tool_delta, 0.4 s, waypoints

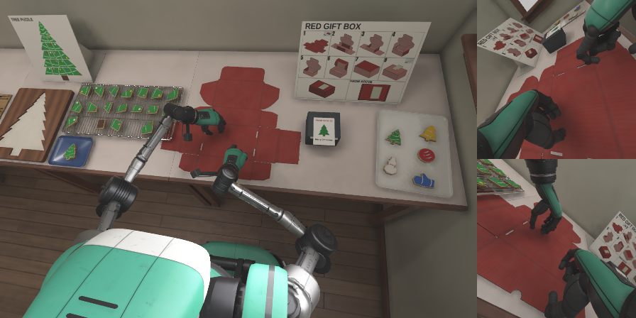R -128 915 355, 2 99 11, 16 -11 98, 29, tips 16 17 107, 16 78 108, 6 44 74, -10 40 67, -21 39 60. L -211 930 507, -1 100 1, -96 -1 -29, 24, tips 15 -27 125, 21 -66 125, 4 -66 125, -12 -67 122, -28 -69 109. Base. Camera 1764, -11 92 38, 99 12 0

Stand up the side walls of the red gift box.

R473530491505500501501t500500500i499500500m500500500r500501500l501499500 L483517483500497474501t500501500i500501500m500500500r500500500l500500500
